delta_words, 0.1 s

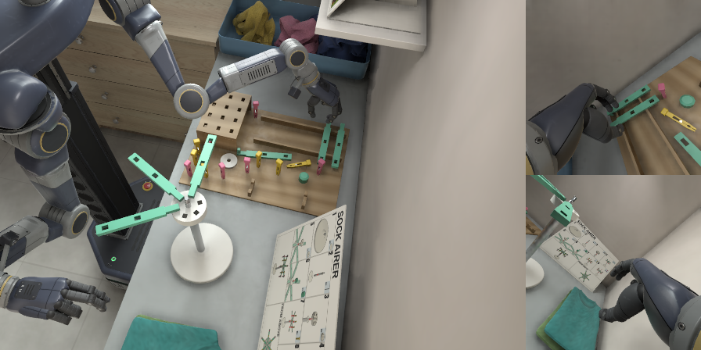R -331 847 188, 56 81 -17, 82 -57 0, 70, tips 15 4 125, 24 89 126, 6 89 125, -10 40 66, -21 39 60. L 210 959 788, -1 100 0, -97 -1 24, 33, tips 15 -23 124, 24 -71 125, 6 -71 125, -10 -40 66, -21 -39 59. Base. Camera 1893, 3 86 51, 100 -3 0

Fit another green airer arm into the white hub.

R right 0 open 1t500500500i500500500m500500500r500500500l500500500 L right 20 down 41 away 8 tipright 1t500500500i499501499r500500499l500500499 B500500500
